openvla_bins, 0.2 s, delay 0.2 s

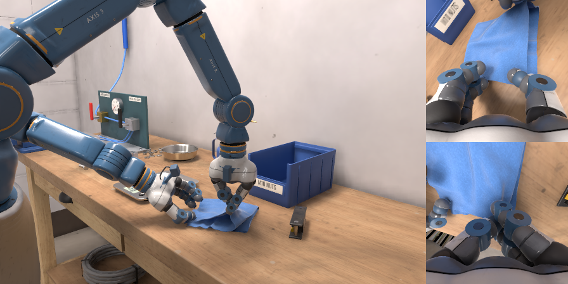R 45 142 809, 1 97 23, 94 8 -34, 0, tips 0 3 112, 19 0 115, -19 0 116. L -57 160 875, 82 53 24, -11 55 -83, 30, tips 0 27 115, 15 -25 118, -15 -25 117. Camera 385, 0 -97 -23

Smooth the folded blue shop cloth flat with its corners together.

126 124 129 128 128 128 0 128 128 128 128 128 128 128 128 128 128 128 128 128 128 128 67 128 128 128 128 128 128 128 128 128
